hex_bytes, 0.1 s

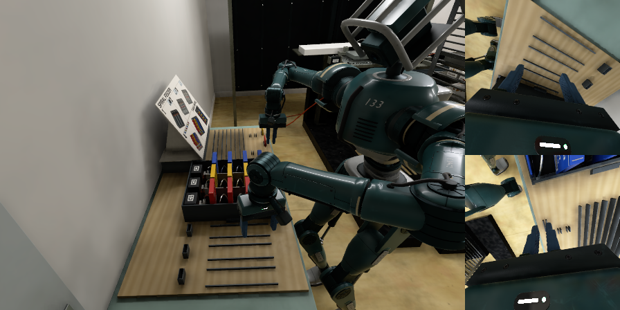R 144 548 940, -3 100 -1, -100 -3 -1, 15. L 46 529 440, -4 100 5, -96 -2 -26, 72. Base. Camera 678, -3 55 84, 100 5 0

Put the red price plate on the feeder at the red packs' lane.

6D67FD808800800800DE080080080080080080058F800800800
